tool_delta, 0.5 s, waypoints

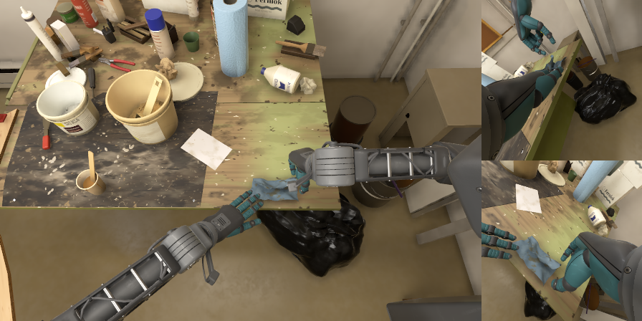R 127 705 299, 4 98 -17, -26 18 95, 29, tips 15 16 124, 15 77 125, 7 43 74, -10 40 66. L -49 778 194, 2 99 15, -73 12 -68, 30, tips 56 -104 74, 27 -144 96, 5 -153 102, -17 -145 97. Base. Camera 1587, -3 89 46, 100 4 0

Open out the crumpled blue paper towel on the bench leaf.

R500500500500500500499t500500500i500500500m500500500r500500500 L501460521500500500499t499500500m500500500r500501501 B500500500
